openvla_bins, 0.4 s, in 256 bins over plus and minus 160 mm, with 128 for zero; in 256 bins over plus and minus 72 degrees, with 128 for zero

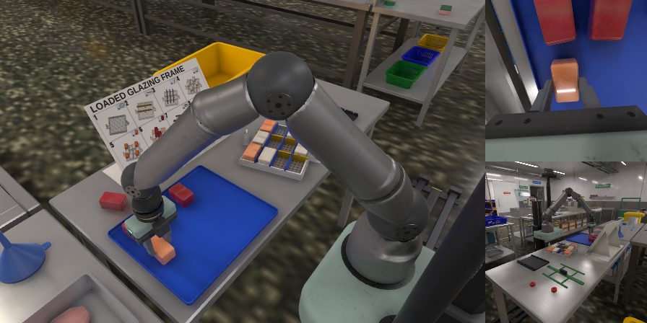R -208 206 845, 1 76 65, 67 -49 56, 41. Base. Camera 749, -1 -76 -65

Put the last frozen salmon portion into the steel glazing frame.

127 121 122 128 128 128 90 128 128 128
